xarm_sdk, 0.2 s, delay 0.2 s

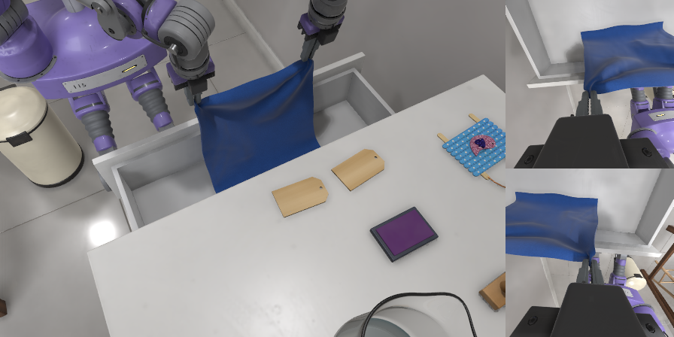R 337 157 803, -29 -1 -96, 0 -100 1, 4. L 336 439 802, -29 0 -96, 0 -100 0, 3. Camera 908 40 1435, -48 20 -85, 44 90 -4
right.set_servo_cartesian([337.0, 156.9, 802.9, 179.7, 16.7, -0.1])
right.set_gripper_position(45)
left.set_servo_cartesian([336.1, 439.0, 802.0, 179.9, 16.7, 0.1])
left.set_gripper_position(37)

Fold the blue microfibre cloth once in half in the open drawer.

right.set_servo_cartesian([354.3, 157.1, 834.2, 179.6, 12.9, -0.1])
right.set_gripper_position(58)
left.set_servo_cartesian([353.6, 438.5, 834.0, 180.0, 12.8, 0.1])
left.set_gripper_position(0)
